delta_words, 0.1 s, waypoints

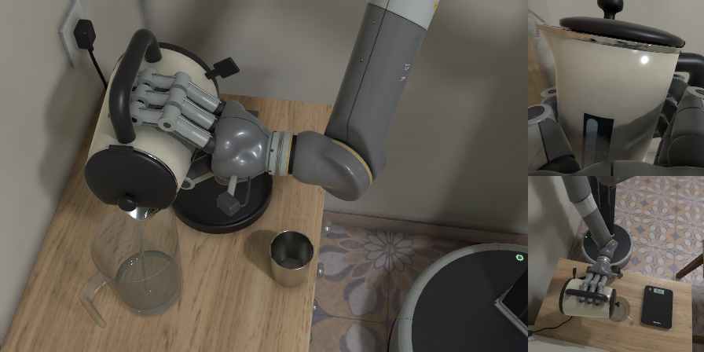R -168 645 522, -99 -2 15, 3 -100 5, 127, tips 0 -87 173, 30 62 178, 0 63 178, -30 64 179. Camera 886, 0 82 58, 100 0 0

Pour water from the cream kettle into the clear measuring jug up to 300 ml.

R up 4 near 1 tipaway 2 close 14t500534506i500481500m500483500r500488500
